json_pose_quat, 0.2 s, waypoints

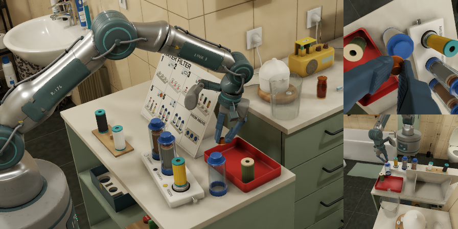R 646 127 980, -23 9 -97, -91 33 25, 13. Base. Camera 394 -1164 1838, 7 86 -50, 99 -14 -10
{"arm": {"position": [0.646, 0.127, 0.980], "rotation": [0.071, 0.567, -0.814, -0.105], "gripper": 0.013}, "base": [0.000, 0.000, 0.000]}

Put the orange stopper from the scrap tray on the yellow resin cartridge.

{"arm": {"position": [0.593, 0.129, 0.990], "rotation": [0.076, 0.568, -0.813, -0.107], "gripper": 0.000}}
